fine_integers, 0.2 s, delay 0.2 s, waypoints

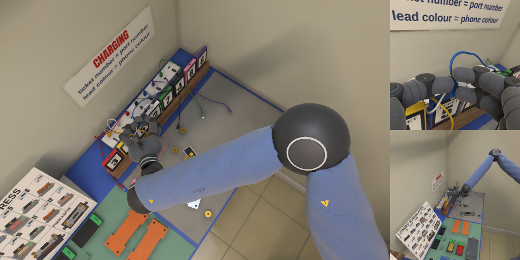R 554 -995 1035, 15 -93 -33, -97 -20 11, 0, tips 0 -13 158, 15 5 161, -15 12 161. Base. Camera 427 -610 1880, -8 -35 -94, -98 19 1
55438,-99501,103484,16503,-12458,10574,0,0,-1321,15804,1517,549,16085,-1517,1178,16123,0,0,0

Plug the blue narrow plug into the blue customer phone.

55958,-101130,102764,14562,-12229,10437,0,0,-770,15553,1517,-4,15733,-1517,528,15772,-5,-4,2
